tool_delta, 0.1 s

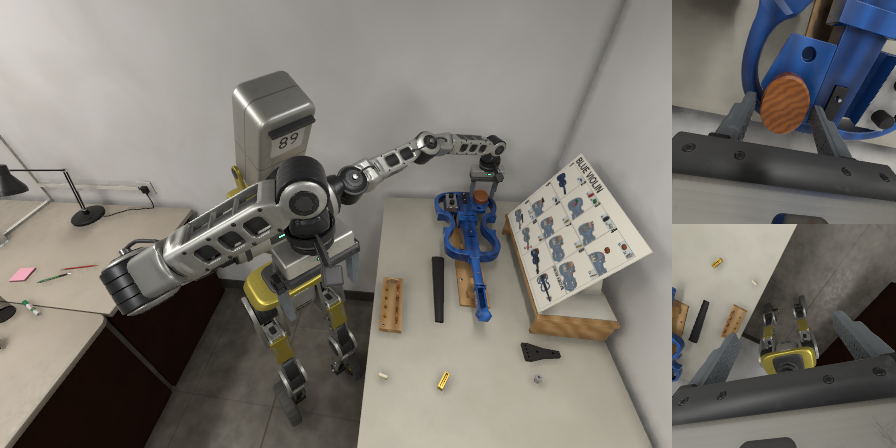R -61 436 329, 0 100 0, -83 0 -56, 110. L 500 815 1045, 0 100 1, -99 0 17, 64. Base. Camera 931, -6 66 75, 100 9 0

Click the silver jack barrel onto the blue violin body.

R500500500 L516499486500501499500 B500500500
